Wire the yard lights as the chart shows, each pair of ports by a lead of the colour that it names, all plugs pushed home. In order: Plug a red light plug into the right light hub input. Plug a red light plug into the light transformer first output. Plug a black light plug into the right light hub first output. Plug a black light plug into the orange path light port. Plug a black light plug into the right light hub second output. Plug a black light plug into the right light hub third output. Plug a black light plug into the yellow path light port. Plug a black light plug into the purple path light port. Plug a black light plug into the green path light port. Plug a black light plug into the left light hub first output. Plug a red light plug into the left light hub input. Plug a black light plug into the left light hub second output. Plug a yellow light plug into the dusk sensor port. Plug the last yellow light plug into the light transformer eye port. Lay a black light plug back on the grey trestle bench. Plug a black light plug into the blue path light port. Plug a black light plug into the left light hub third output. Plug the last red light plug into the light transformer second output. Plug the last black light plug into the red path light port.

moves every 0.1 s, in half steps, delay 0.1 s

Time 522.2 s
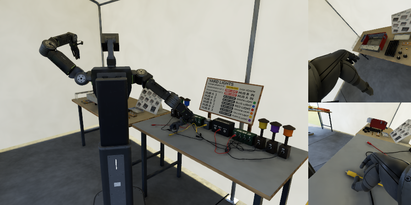C516 R538679646459587471441499581015t514520590i514559592m506537562r492534555l482533550e533598598 L332533714500600500516500401081t513510603i518411604m503410605r489410602l476412586e316510622

R475530493
R483528493
R492524494
R497518497
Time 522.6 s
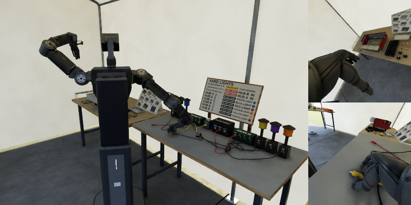C516 R534684645460587470439499579015t514520590i514559592m506537562r492534555l482533550e532601598 L332533714500600500516500401081t513510603i518411604m503410605r489410602l476412586e316510622

R497512499
hold
hold
hold
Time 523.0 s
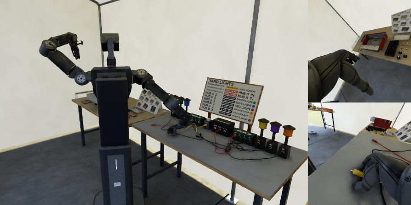C516 R534686645460587470439499579015t514520590i514559592m506537562r492534555l482533550e531602599 L332533714500600500516500401081t513510603i518411604m503410605r489410602l476412586e316510622

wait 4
R499502498
hold
Rt500503500i500497500
R500500500t500505500i500495500
Ri500495500
